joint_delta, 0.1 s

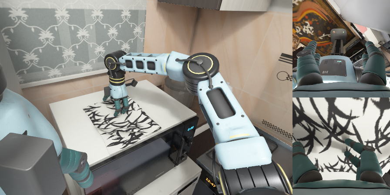R joints -29 118 8 65 -58 80 26, 437 -599 17, 0 0 -100, -71 71 1, 92, tips 19 -92 115, 19 16 131, -19 16 131, -19 -92 115. L joints 155 -4 -111 65 -22 101 -28, 342 -63 282, 0 0 -100, 0 -100 0, 112, tips 19 66 131, 19 -66 131, -19 -66 131, -19 66 131. Torso joints 840. Camera 254 -27 458, 10 -85 -53, -98 -16 7

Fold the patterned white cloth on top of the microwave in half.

R505498496508496497503501t500500500i500501500m500501501r500500500 L499498500497500501500500
